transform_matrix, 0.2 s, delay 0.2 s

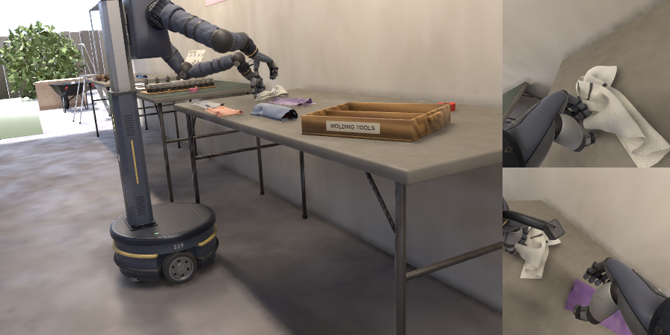R 530 -213 919, 10 7 -99, 99 5 10, 53, tips 15 13 124, 21 81 125, 4 81 125, -13 82 122, -27 83 110. L 588 8 819, 3 -2 -100, -91 -42 -2, 29, tips 15 -25 124, 21 -70 125, 4 -69 125, -13 -68 122, -28 -71 110. Base. Camera -506 -2321 1086, 39 89 -25, 90 -42 -8
right matrix: -0.060 0.994 0.096 0.530 0.996 0.052 0.074 -0.213 0.069 0.100 -0.993 0.919; gripper: 0.053; thumb: 0.015 0.013 0.124; index: 0.021 0.081 0.125; middle: 0.004 0.081 0.125; ring: -0.013 0.082 0.122; little: -0.027 0.083 0.110
left matrix: 0.421 -0.907 0.030 0.588 -0.907 -0.421 -0.025 0.008 0.035 -0.017 -0.999 0.819; gripper: 0.029; thumb: 0.015 -0.025 0.124; index: 0.021 -0.070 0.125; middle: 0.004 -0.069 0.125; ring: -0.013 -0.068 0.122; little: -0.028 -0.071 0.110
base: 0.000 0.000 0.000

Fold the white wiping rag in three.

left gripper: 0.020; thumb: 0.015 -0.030 0.124; index: 0.021 -0.065 0.125; middle: 0.004 -0.064 0.126; ring: -0.013 -0.062 0.122; little: -0.028 -0.065 0.109
